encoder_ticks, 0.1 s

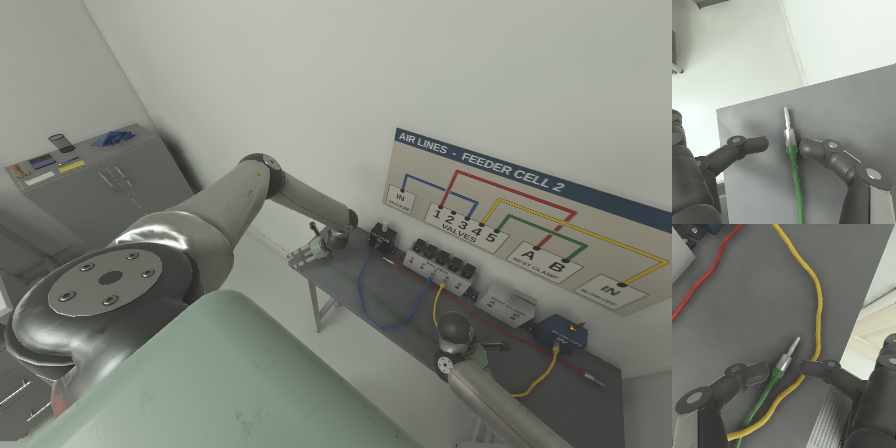R joints 34 21 -86 84 66 -108 154, 481 -188 38, 20 -52 -83, -86 -50 10, 29, tips 0 -24 129, 23 102 130, 0 23 131, -23 102 130. L joints 75 37 -124 77 -66 -31 -61, 510 445 35, 9 54 -83, 94 -32 -10, 30, tips 0 25 129, 23 -103 129, 0 -23 131, -23 -103 129. Torso joints 940. Base. Camera 119 48 805, 54 40 -74, 59 -81 0
2435,2282,1070,3004,2802,820,3799,29,0,-24,129,23,102,130,0,23,131,-23,102,130,2900,2467,636,2928,1295,1699,1354,30,0,25,129,23,-103,129,0,-23,131,-23,-103,129,940,0,0,2048

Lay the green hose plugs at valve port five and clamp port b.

2412,2269,1100,2976,2804,851,3778,29,0,-24,129,23,103,129,0,22,131,-23,103,129,2887,2453,637,2907,1304,1702,1350,29,0,25,129,23,-103,129,0,-23,131,-23,-103,129,940,0,0,2048
